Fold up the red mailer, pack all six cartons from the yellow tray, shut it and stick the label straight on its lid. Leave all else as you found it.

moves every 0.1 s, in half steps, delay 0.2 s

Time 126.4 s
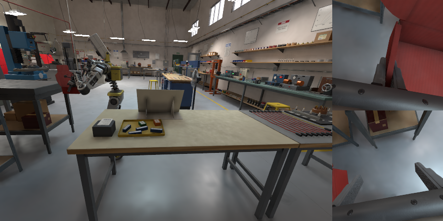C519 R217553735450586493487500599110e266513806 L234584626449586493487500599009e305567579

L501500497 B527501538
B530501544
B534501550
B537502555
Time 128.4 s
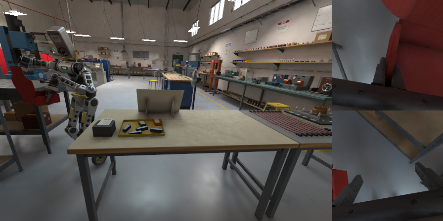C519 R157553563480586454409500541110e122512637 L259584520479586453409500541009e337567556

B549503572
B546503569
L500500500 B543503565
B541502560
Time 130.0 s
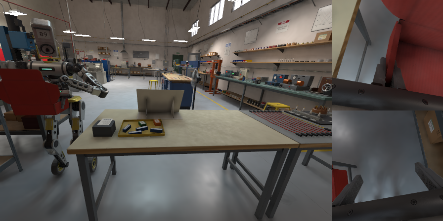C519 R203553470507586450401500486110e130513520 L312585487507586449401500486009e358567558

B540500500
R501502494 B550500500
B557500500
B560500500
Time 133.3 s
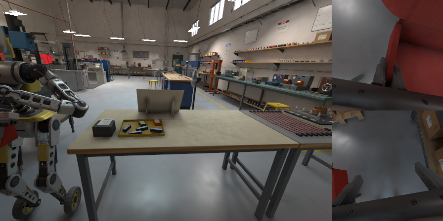C519 R220553345507586450401500486110e148513392 L329584363507586449401500486009e376567430

B563500501
B559500500
B554500500
B548500500
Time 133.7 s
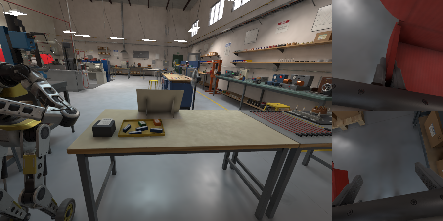C519 R224553317507586450401500486110e152513364 L334584334507586449401500486009e379567402

B542500500
B536500500
B528500500
B520500500
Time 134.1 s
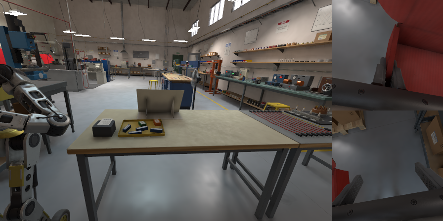C519 R227553294507586450401500486110e155513345 L337584312507586449401500486009e382567383

B512500500
B505500501
B503500504
B507500510
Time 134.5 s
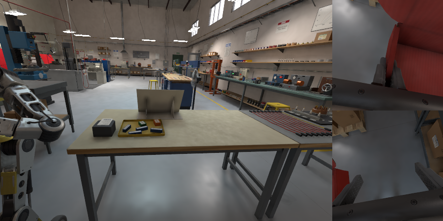C519 R228553288507586450401500486110e156513338 L338584306508586449401500486009e383567377

B513500517
B519501524
L502500499 B524501531
R502500499 B528501538
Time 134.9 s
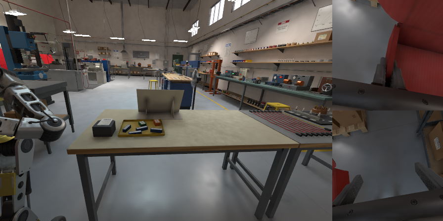C519 R233553283509586450402500482110e160513328 L342584305509586449402500482009e385567378

B532501544
R502500499 L500500500 B536501549
B540502554
B543503559
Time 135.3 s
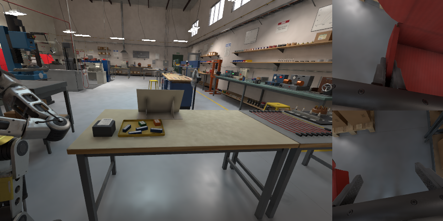C519 R251553267515586452405500470110e174513300 L356584302516586451405500470009e390567380

R503500501 B547503564
R503500501 L501500502 B550503569
B552503572
B555504575
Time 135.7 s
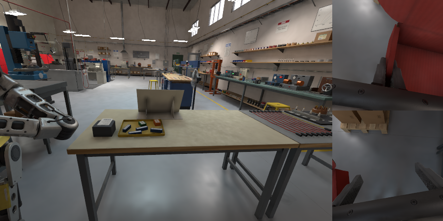C519 R281553246524586456412500453110e200512263 L377584301525586455412500453009e397567384

B557504578
B558504580
B559505581
B560505582
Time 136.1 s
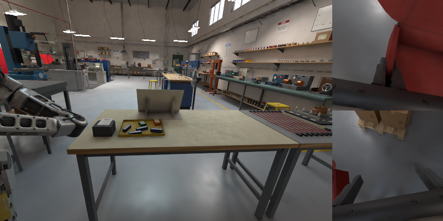C519 R329553227535586464428500431110e241512226 L407584306536586463428500431009e403567390

B560505583
B560504583
B559504581
B558504579
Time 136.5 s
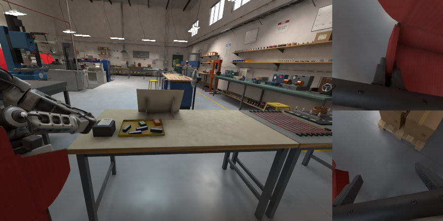C519 R372553222542586473445500417110e294512199 L431584316543586472445500417009e409567399

B557504578
B555504576
B553504572
B550503568
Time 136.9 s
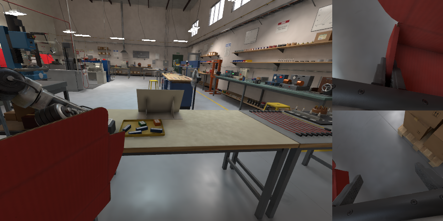C519 R419553227547586484467500406110e348512186 L454584333549586483467500406009e412567407

B547503565
B543503560
L500500500 B540502555
B536501549
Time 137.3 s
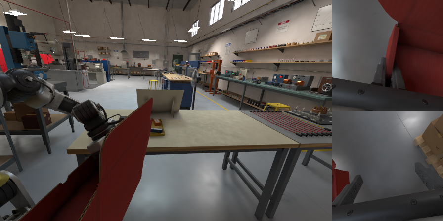C519 R461553243550587495489500401110e395512185 L470584353551586495489500401009e413567415

R499500498 B532501544
B527501538
B523501531
L499498498 B518500524
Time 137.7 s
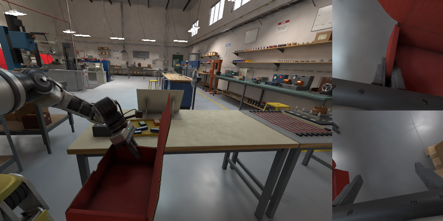C519 R482553255550586501502500400110e426513190 L478584366551586501502500400009e412567420

R499500498 B513500518
R498500497 L501498497 B508500511
hold
B505500500
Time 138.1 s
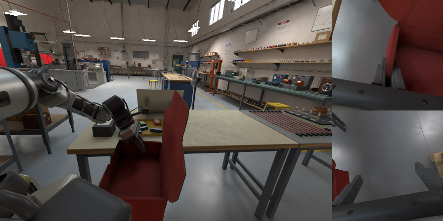C519 R493553263550586505509500400110e439513194 L481584373551586505509500400009e413567422

B512500500
B521500500
B530500500
B538500500
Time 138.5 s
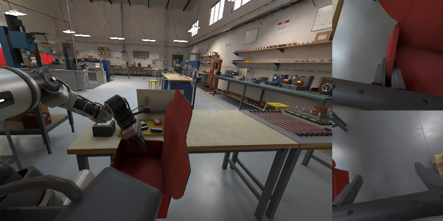C519 R496553263550586505509500400110e444513194 L484584373551586505509500400009e417567423

B545500500
B551500500
B556500500
B561500500
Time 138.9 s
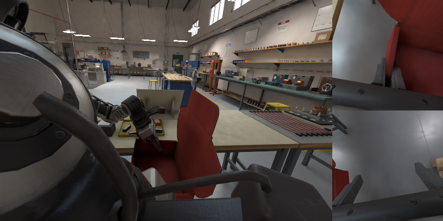C519 R514553265550586505509500400110e463513196 L502584375551586505509500400009e437567424

R500500500 B565500500
B567500500
B568500500
B568500500
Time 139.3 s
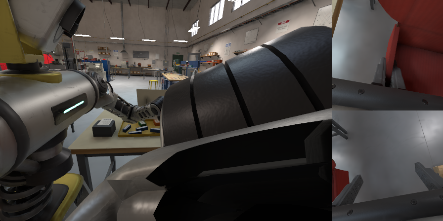C519 R542553267550586505509500400110e492513198 L530584377551586505509500400009e465567427

B567500500
B565500500
B562500500
B558500500
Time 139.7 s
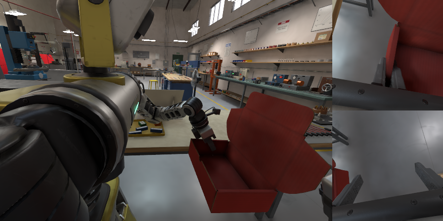C519 R572553270550586505509500400110e521513201 L560584380551586505509500400009e495567430

B553500500
B547500500
B541500500
B533500500
